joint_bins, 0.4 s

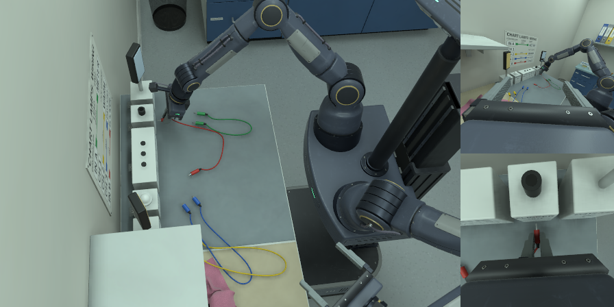R joints 12 46 9 84 -42 32 20, 625 -263 42, 37 1 -93, 2 -100 0, 11. L joints -40 -48 -72 109 25 77 90, 286 370 334, 58 -81 -7, -80 -58 12, 110. Torso joints 504. Base. Camera 570 619 1348, -10 -48 -87, -99 13 4

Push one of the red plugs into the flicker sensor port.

128 133 130 119 130 132 125 0 128 128 128 128 128 128 128 255 128 128 128 128
